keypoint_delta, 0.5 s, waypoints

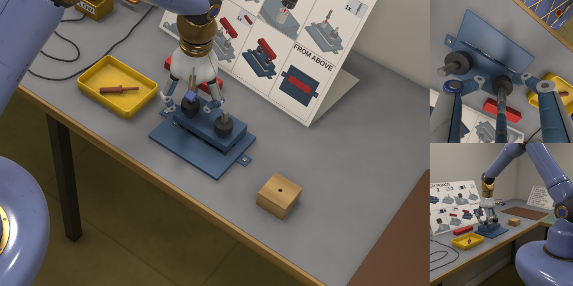R 34 1033 930, 0 100 -1, -83 0 55, 45, tips 0 -31 146, 26 15 147, -27 16 146. Base. Camera 1104, 6 78 63, 100 -8 0

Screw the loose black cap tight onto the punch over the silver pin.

R500500499493501550506501451t500508498i490494497m509495498 B500500500
